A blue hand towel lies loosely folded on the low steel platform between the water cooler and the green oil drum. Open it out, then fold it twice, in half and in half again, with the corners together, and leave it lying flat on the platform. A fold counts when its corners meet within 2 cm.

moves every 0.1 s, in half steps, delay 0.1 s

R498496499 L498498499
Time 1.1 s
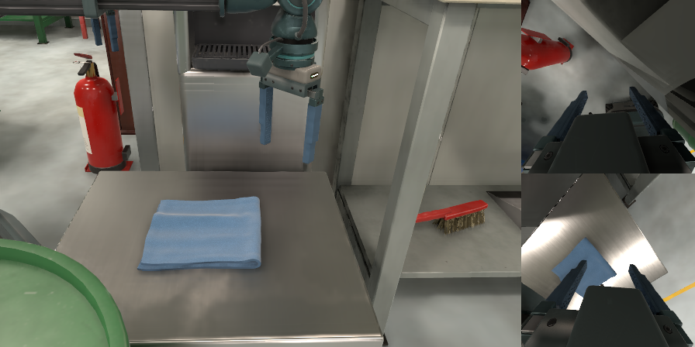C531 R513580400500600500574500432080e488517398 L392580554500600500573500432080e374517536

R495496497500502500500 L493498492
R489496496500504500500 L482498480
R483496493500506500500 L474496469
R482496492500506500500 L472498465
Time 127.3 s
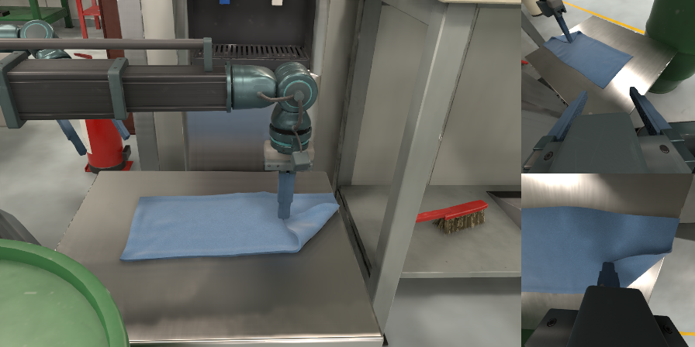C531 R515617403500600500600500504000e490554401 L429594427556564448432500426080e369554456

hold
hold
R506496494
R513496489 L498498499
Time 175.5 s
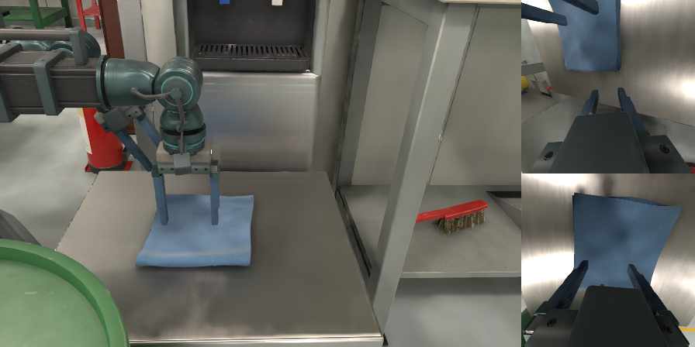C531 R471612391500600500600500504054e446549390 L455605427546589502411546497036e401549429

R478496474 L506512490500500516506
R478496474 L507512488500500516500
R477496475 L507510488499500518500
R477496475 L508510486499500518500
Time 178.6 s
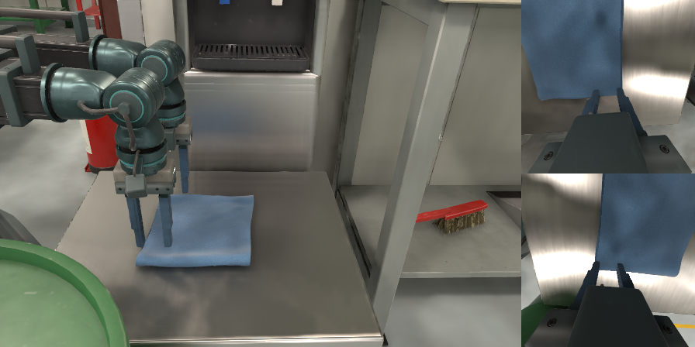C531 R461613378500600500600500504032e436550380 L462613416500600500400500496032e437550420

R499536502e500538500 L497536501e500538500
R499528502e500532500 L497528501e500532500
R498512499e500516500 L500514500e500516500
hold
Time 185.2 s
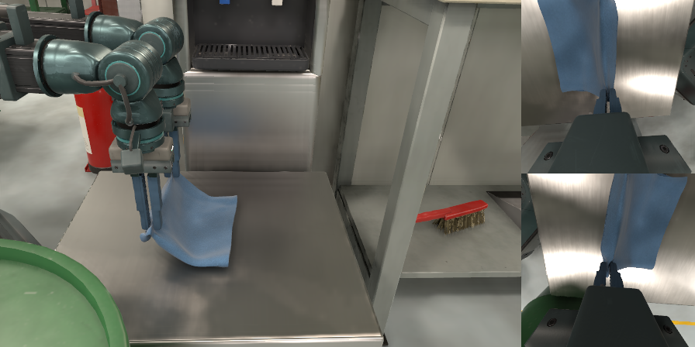C531 R461603378500600500600500504007e436540380 L462602416500600500400500497004e437540420

hold
R503498499 L502498501
R507498500 L506498501
R510496499 L511496502
R512496500 L512496500
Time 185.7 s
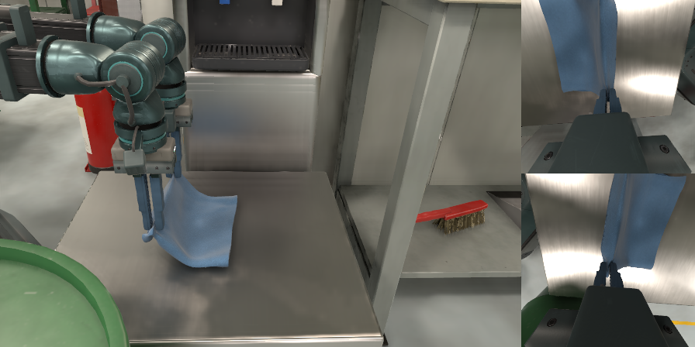C531 R462603378500600500600500504007e437540380 L463603416500600500400500497004e438540420

R513496501 L512496500
R515498502 L513498501
R515498502 L515498502
R515496502 L516498500
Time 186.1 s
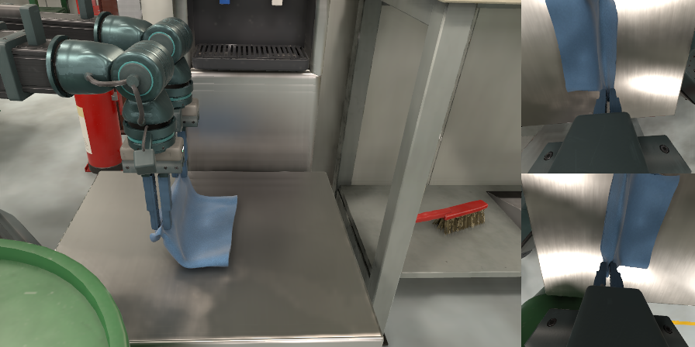C531 R466603378500600500600500504007e441540380 L467603416500600500400500497004e441540420

R515496502 L516496500
R516496500 L516496500
R515496502 L513496501
R513496501 L512496500
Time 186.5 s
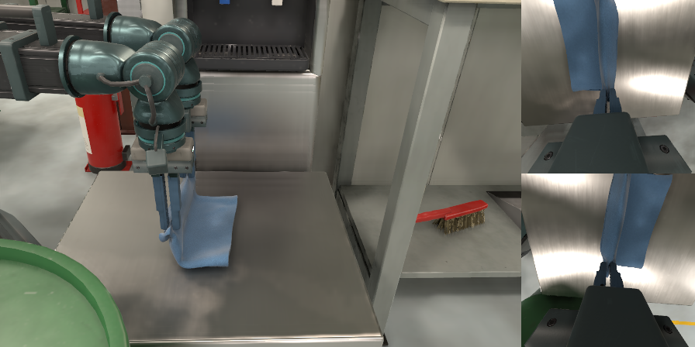C531 R469603378500600500600500504007e444540380 L470603416500600500400500497004e445540420

R512496500 L512496500
R507496500 L509496501
R504496500
L500496500
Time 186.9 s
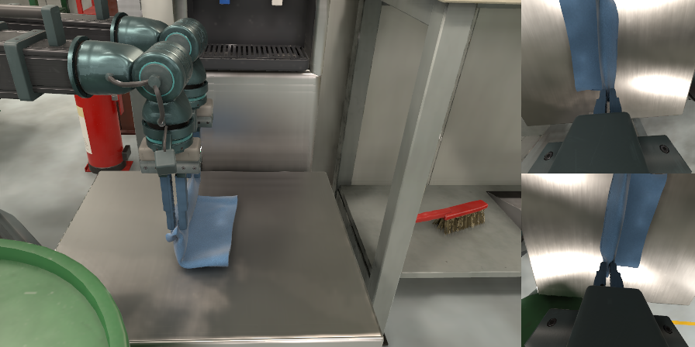C531 R471603378500600500600500504007e446540380 L472603416500600500400500497004e447540420

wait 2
R498498499
R498506499e500510500 L499506502e501510498
R498518499e500522500 L499518502e500522500
R499524502e500528500 L500524500e500528500
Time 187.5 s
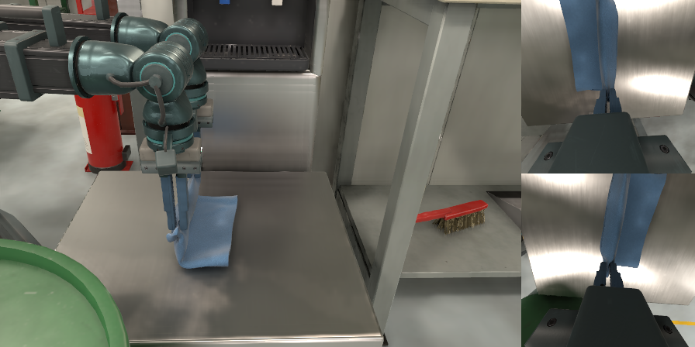C531 R471604378500600500600500504007e446542380 L472604416500600500400500497004e447542420

R499516502e500520500 L498516499e501520498
hold
hold
R498496499
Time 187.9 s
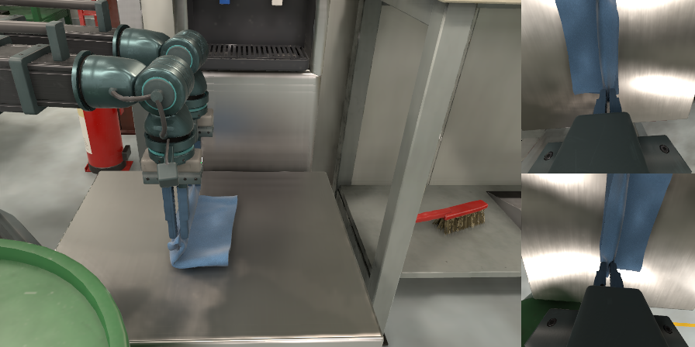C531 R471607378500600500600500504007e446544380 L472607416500600500400500497004e447544420

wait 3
R502498501 L502498501
R504498500 L506498501
R506496501 L511496502
R507496500 L512496500
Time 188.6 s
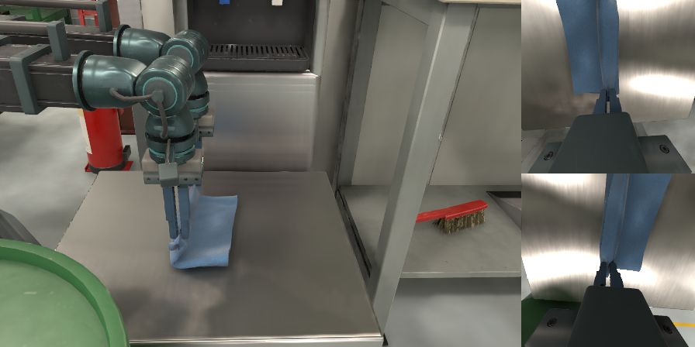C531 R472607378500600500600500504007e447544380 L473607416500600500400500497004e448544420

R507496500 L512496500
R509496501 L512498500
R509496501 L512496500
R509496501 L512496500
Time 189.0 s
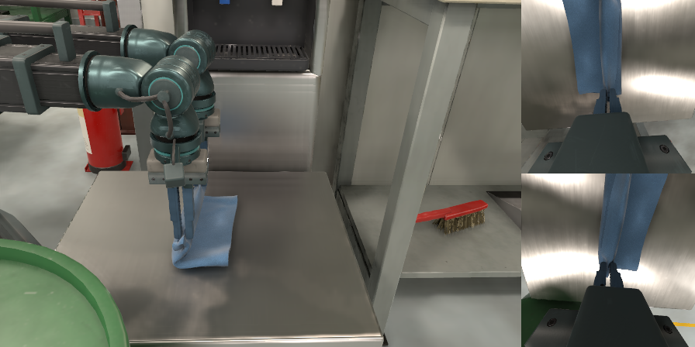C531 R474607378500600500600500504007e449544380 L476607416500600500400500497004e451544420

R509496501 L511496502
R509496501 L511496502
R507496500 L509496501
R505496499 L507496500
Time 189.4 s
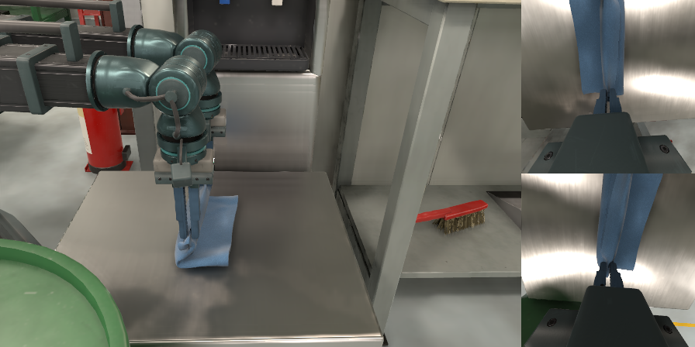C531 R476607378500600500600500504007e451544380 L478607416500600500400500497004e453544420

hold
hold
hold
R497500501 L500500500
R499510502e500514500 L500510500e501514498
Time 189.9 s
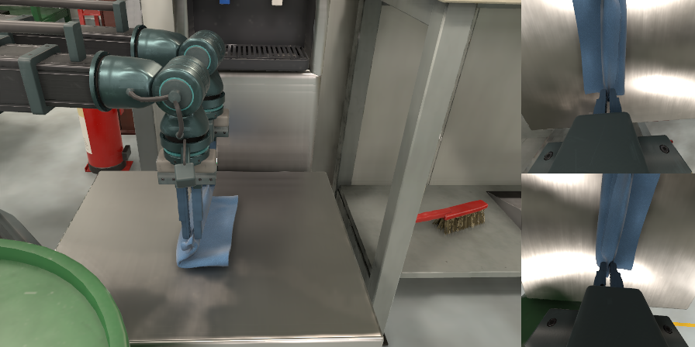C531 R476608378500600500600500504007e451544380 L479608416500600500400500497004e454544420

R500520500e500522500 L500520500e501522498
R500518500e500522500 L497518501e500522500
hold
hold
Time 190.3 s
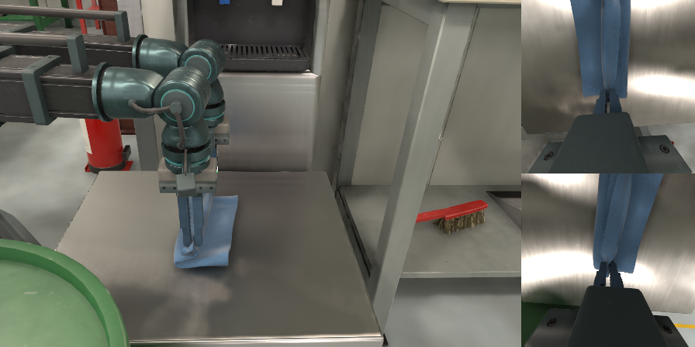C531 R476611378500600500600500504007e451548380 L478611416500600500400500497004e453548420

hold
L500496500
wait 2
R500496500 L503496499
R502496501 L504496500
R504496500 L507496500
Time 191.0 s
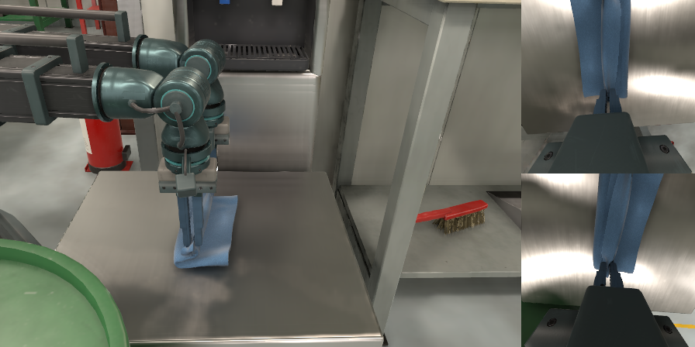C531 R476611378500600500600500504007e452548380 L479611416500600500400500497004e454548420

R504496500 L509496501
R504496500 L509496501
R504496500 L508496502
R505496499 L508496502
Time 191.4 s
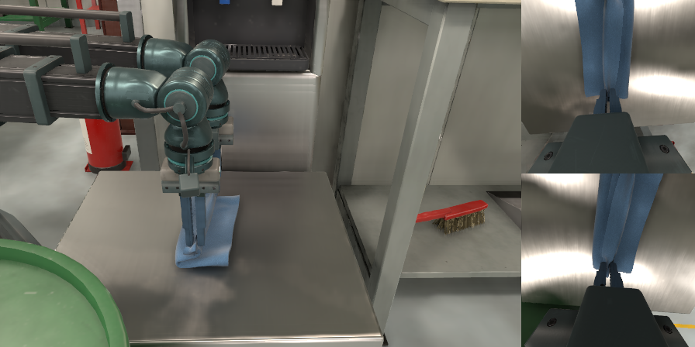C531 R478611378500600500600500504007e453548380 L481611416500600500400500497004e456548420

R505496499 L507496500
L507496500
R503496499
hold
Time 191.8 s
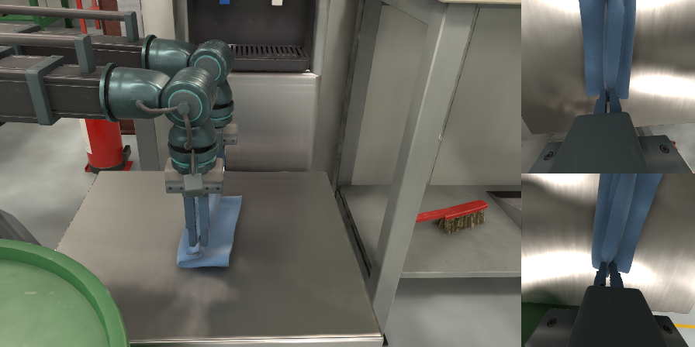C531 R479611378500600500600500504007e454548380 L483611416500600500400500497004e458548420

hold
hold
R497496501499500502500 L500496500501498503500
R496496500499500506500 L502496501500498507500
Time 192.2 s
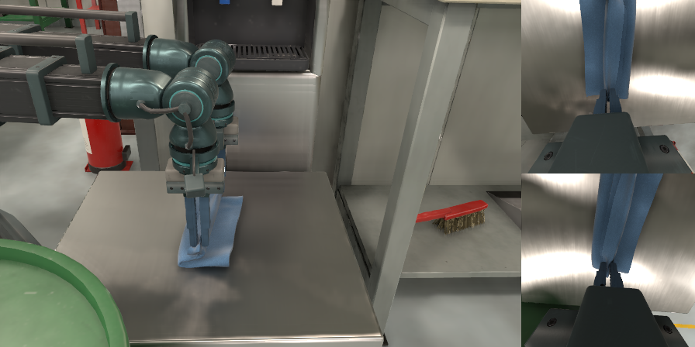C531 R479611378499600500600501504007e454548380 L483611416499600500400499496004e458548420

R497496498499500509500 L502496501499500509500
R497496498500500512500 L500496500498500511500
R496494500499500513500 L502494501500500512500
R496494500499500513500 L501494503501500514500
